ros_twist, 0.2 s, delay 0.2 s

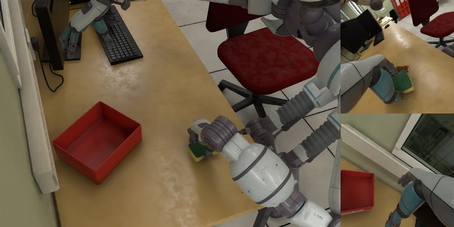R 833 -236 307, 0 0 -100, 100 0 0, 119, tips 21 -14 152, 30 130 154, 6 130 155. L 543 83 21, 0 0 -100, -6 100 0, 42, tips 21 -25 153, 30 -89 155, 5 -88 155. Camera 944 791 1105, -24 -62 -75, -94 35 1

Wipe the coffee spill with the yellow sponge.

right_twist: {linear: {x: 0.000, y: 0.000, z: 0.000}, angular: {x: 0.00, y: 0.00, z: 0.00}}
right_gripper: {position: 0.119}
right_thumb: {thumb_x: 0.000, thumb_y: 0.000, thumb_z: 0.000}
right_index: {index_x: 0.000, index_y: 0.000, index_z: 0.000}
right_middle: {middle_x: 0.000, middle_y: 0.000, middle_z: 0.000}
left_twist: {linear: {x: -0.001, y: -0.044, z: -0.004}, angular: {x: 0.00, y: 0.00, z: 0.00}}
left_gripper: {position: 0.025}
left_thumb: {thumb_x: 0.002, thumb_y: 0.008, thumb_z: -0.004}
left_index: {index_x: 0.000, index_y: 0.000, index_z: 0.000}
left_middle: {middle_x: 0.000, middle_y: 0.000, middle_z: 0.000}
